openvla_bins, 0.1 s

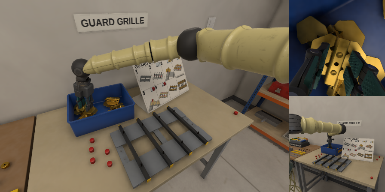R -332 52 741, -20 78 59, 94 32 -11, 36. Base. Camera 555, 1 -81 -58

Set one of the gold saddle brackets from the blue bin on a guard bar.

128 128 128 129 129 127 1 128 128 128
